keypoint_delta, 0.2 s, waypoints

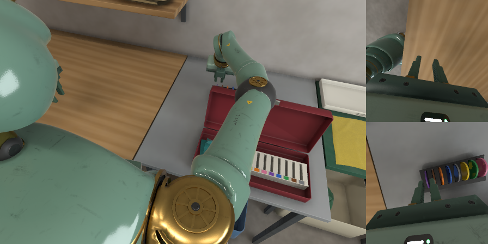R 160 577 699, 7 95 31, 97 0 -22, 15. L -449 529 541, 0 100 -1, 25 1 97, 30. Base. Camera 686, 1 78 62, 100 -1 0

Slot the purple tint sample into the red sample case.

R497542501 L501500501499501499500500499 B500500500
